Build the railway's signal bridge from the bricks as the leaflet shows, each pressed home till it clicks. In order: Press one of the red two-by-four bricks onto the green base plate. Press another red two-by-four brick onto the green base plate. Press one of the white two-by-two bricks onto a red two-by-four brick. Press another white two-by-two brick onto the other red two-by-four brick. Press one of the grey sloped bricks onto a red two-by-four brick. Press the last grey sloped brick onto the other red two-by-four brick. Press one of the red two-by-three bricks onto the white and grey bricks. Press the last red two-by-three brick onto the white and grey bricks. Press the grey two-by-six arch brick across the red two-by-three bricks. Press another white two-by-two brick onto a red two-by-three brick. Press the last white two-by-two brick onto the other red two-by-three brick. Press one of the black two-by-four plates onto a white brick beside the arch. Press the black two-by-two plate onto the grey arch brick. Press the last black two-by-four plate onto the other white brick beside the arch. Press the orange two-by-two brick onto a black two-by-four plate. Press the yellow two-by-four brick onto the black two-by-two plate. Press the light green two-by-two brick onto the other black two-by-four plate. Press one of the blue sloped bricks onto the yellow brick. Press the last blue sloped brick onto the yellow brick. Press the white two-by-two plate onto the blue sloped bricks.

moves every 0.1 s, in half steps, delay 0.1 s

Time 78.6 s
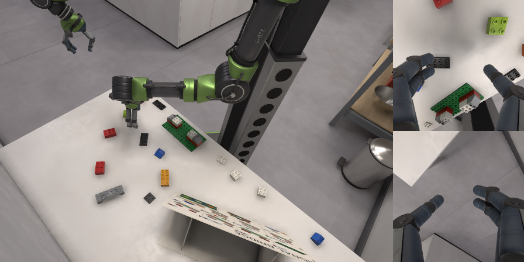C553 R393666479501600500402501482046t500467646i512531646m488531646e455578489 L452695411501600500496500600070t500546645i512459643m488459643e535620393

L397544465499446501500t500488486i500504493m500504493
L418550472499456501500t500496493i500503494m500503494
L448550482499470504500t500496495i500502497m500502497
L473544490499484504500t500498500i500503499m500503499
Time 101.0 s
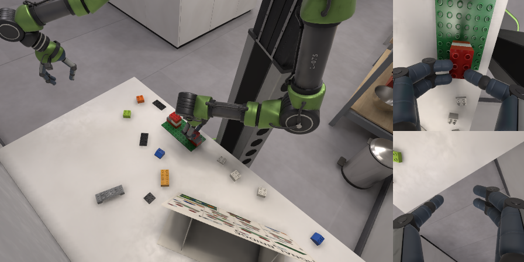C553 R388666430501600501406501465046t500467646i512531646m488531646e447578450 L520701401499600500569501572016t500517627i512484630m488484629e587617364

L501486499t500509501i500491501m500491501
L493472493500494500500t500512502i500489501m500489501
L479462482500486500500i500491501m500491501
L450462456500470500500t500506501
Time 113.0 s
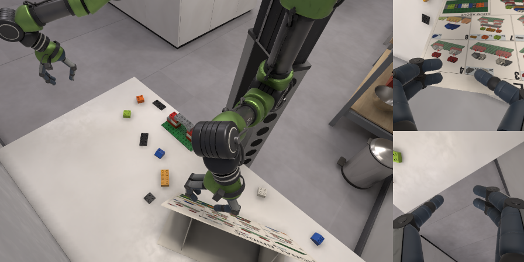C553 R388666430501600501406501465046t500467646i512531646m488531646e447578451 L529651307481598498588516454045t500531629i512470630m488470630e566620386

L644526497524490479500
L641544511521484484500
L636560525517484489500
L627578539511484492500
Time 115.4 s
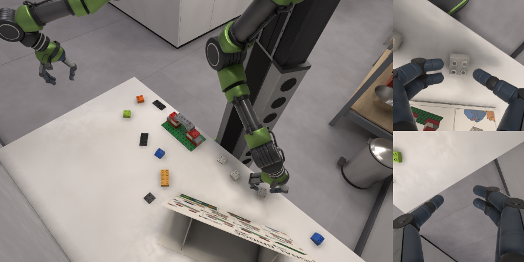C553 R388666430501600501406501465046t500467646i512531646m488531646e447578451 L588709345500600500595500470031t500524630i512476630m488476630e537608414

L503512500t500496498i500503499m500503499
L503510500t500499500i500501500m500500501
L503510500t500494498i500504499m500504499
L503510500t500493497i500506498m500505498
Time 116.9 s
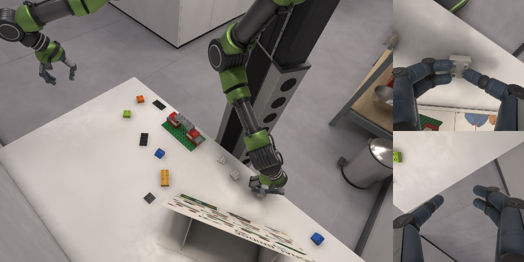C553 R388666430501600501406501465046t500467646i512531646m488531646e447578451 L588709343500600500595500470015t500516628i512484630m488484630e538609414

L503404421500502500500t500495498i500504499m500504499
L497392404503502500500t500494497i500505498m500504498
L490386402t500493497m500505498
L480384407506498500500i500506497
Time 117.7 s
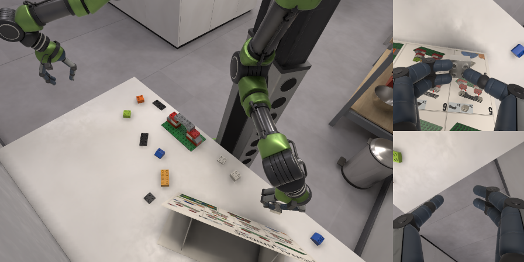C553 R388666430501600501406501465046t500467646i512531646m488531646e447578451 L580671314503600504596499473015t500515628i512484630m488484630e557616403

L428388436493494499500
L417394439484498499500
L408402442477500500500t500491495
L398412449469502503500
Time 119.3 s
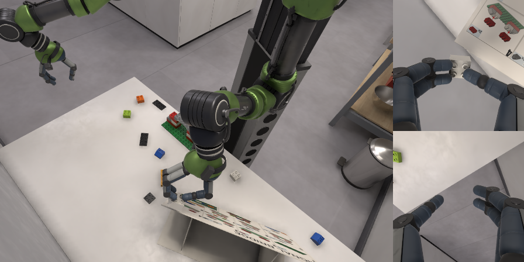C553 R388666430501600501406501465046t500467646i512531646m488531646e447578451 L499637308449577461585553493015t500515628i512483630m488484630e571620384

L402504586538472552500
L412506593545470548500
L422508600552468541500
L434510609557466534500
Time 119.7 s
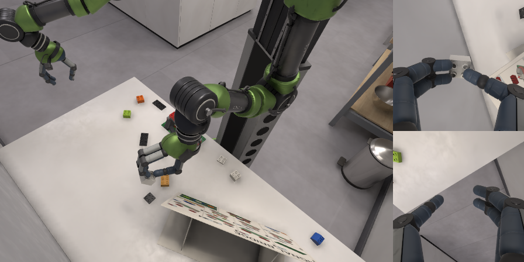C553 R388666430501600501406501465046t500467646i512531646m488531646e447578451 L482637324435569467565572522015t500515628i512483630m488484630e573619382

L444514616559468525500
L453518623561470515500
L463524627561472507500
L476530632558474496500
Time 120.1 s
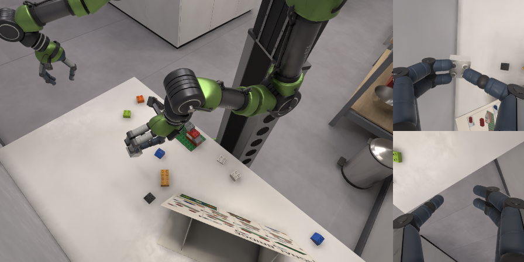C553 R388666430501600501406501465046t500467646i512531646m488531646e447578451 L473640345433571479550565557015t500515628i512483630m488484630e575619380

L486538633555478487500
L496544634549482479500
L504552634545486475500
L514560633535490470500
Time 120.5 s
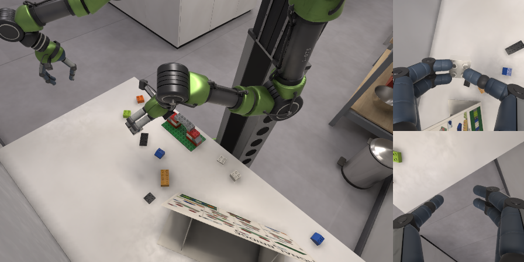C553 R388666430501600501406501465046t500467646i512531646m488531646e447578451 L471647368443582493547540579015t500515628i512483630m488484630e576619377

L526568630528494466500
L540574622520500460500
L552578615513504456500
L565582605504512453500
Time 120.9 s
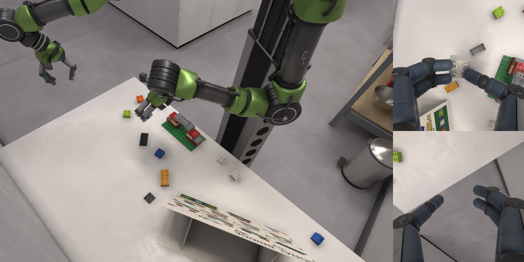C553 R388666430501600501406501465046t500467646i512531646m488531646e447578451 L477659390462592503552518583015t500515628i512483630m488484630e574620373

L575584598499516453500
L575588595494518455500
L569590595493518459500
L557588596493516467500
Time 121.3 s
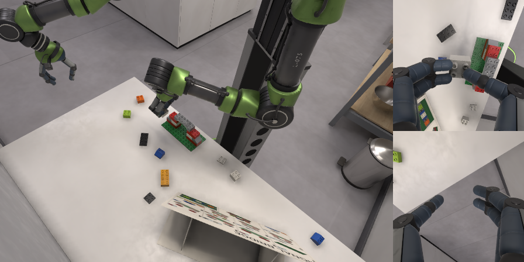C553 R388666430501600501406501465046t500467646i512531646m488531646e447578451 L490674407488599503564506577015t500515628i512483630m488484630e569620370

L547584592494514477500
L534570579497510486500
L524556561499506493500t500491494i500508496m500506498
L514534537
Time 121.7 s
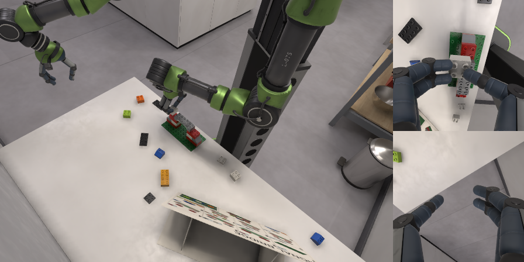C553 R388666430501600501406501465046t500467646i512531646m488531646e447578451 L496687421499600499569501572015t500515628i512483630m488484630e562621371

L509516517501500499500
hold
hold
hold
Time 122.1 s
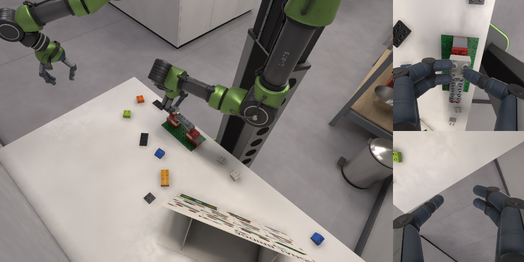C553 R388666430501600501406501465046t500467646i512531646m488531646e447578451 L497689423500600500570500572015t500515628i512483631m488483631e561621371

hold
L501504501497498500500
L500510503496498501500
L500518503
L503524500497500503500
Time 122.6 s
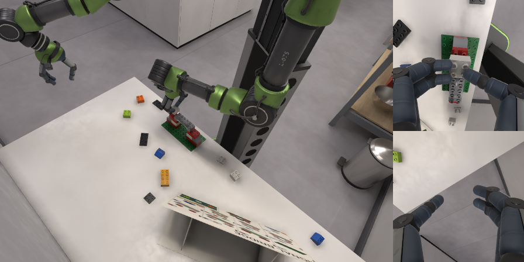C553 R388666430501600501406501465046t500467646i512531646m488531646e447578451 L497690424499600498569502572015t500515628i512483631m488483631e561621372

L504524499
L504518499
L503510497500500500500
hold
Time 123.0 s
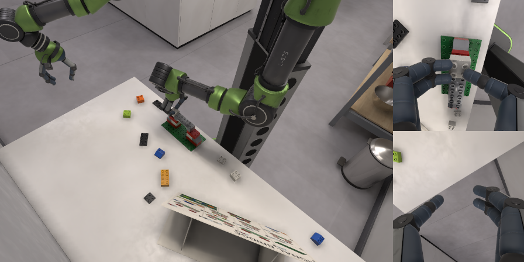C553 R388666430501600501406501465046t500467646i512531646m488531646e447578451 L497694423498600497569503572015t500515628i512483631m488483631e561621372

hold
hold
L503500500499500501500
L503502500
L503506500
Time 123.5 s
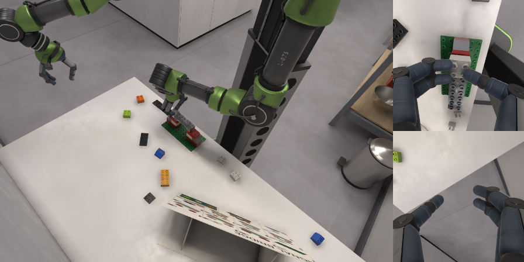C553 R388666430501600501406501465046t500467646i512531646m488531646e447578451 L497694423498600497569503572015t500515628i512483631m488483631e561621372

L503510500
L503514500
L503516500
L503520500
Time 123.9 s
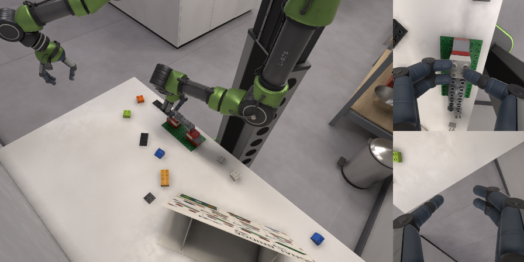C553 R388666430501600501406501465046t500467646i512531646m488531646e447578451 L497695423498600497569504572015t500515627i512483631m488483631e561621372

L503520500
L501518499
L501518499t500492497i500508497m500507497
hold
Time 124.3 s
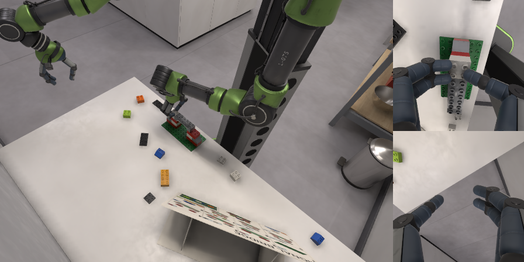C553 R388666430501600501406501465046t500467646i512531646m488531646e447578450 L497696423498600497569503572015t500515626i512483630m488483629e560621372

hold
L501510499t500496499i500504499m500504499
L501502499497500500500t500501500i500501500m500501500
L501500499t500502500i500499500m500499500
L503496500t500503500i500497500m500497500
L503492500t500504500i500495500m500495500
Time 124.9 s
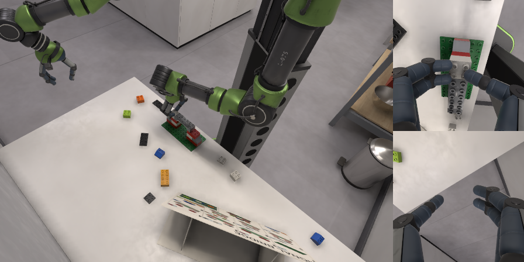C553 R388666430501600501406501465046t500467646i512531646m488531646e447578451 L497696423498600496569504572018t500517626i512482630m488482629e560621372

L504486499t500509502i500491501m500491501
L506472486500496500500t500512502i500489501m500489501
L507456467501490499500
L501438434500476497500t500506501
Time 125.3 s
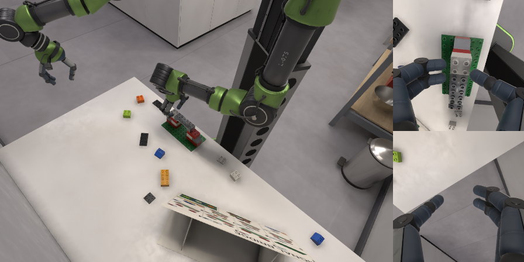C553 R388666430501600501406501465046t500467646i512531646m488531646e447578451 L498692421498600496567504574040t500528628i512472630m488472630e563621371

L497428404499462493500t500503501
L493430383499450490500t500502501
L490434377499442487500
L486442378500436486500
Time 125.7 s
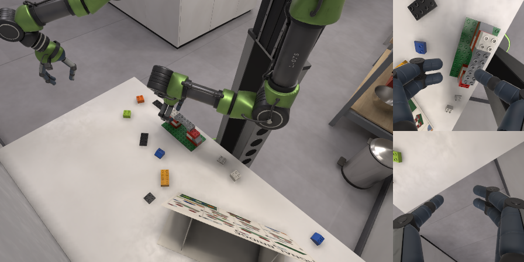C553 R388666430501600501406501465046t500467646i512531646m488531646e447578451 L496680403504600497546500589044t500531629i512470631m488470630e570620370

L487448380501432484500
L489454381503430486500
L493458383504428487500
L498460383507426487500
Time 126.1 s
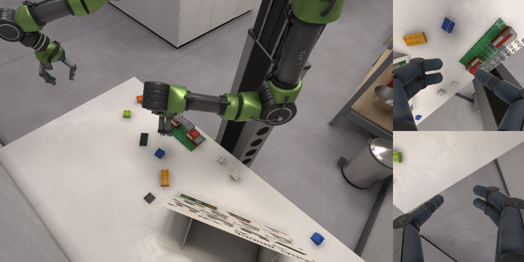C553 R388666430501600501406501465046t500467646i512531646m488531646e447578451 L494671383513599504506495600045t500531629i512470631m488470630e572620374

L506462384508426489500
L514466384508426492500
L521468385508428494500
L531472387508428497500
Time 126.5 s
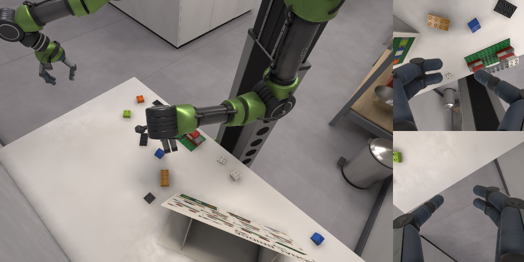C553 R388666430501600501406501465046t500467646i512531646m488531646e447578451 L496665363514598517463490592045t500531629i512470631m488470630e570620379

L541476388507430499500
L551478390506432500500
L559482390503436503500
L572486391496440504500
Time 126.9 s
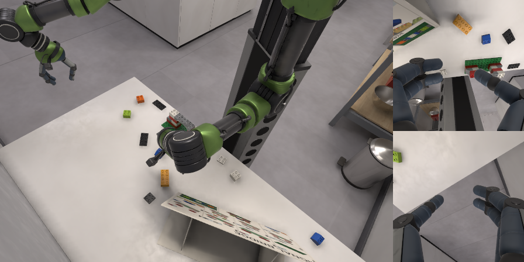C553 R388666430501600501406501465046t500467646i512531646m488531646e447578451 L503661344505597526429485569045t500531629i512470631m488470630e568620384

L582492392489446506500
L593500398480454506500
L600508402473464504500
L612520414465480499500
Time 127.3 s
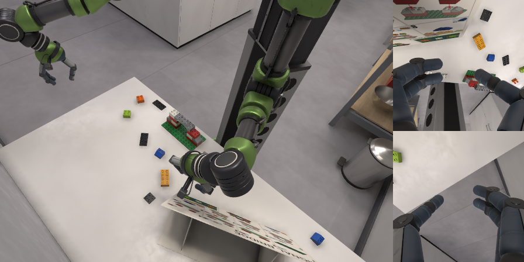C553 R388666430501600501406501465046t500467646i512531646m488531646e447578451 L518661326494598517413486547045t500531629i512470631m488470630e564620389

L619530426459494493500
L624540446456510487500
L627546469458520483500
L626554496465528479500
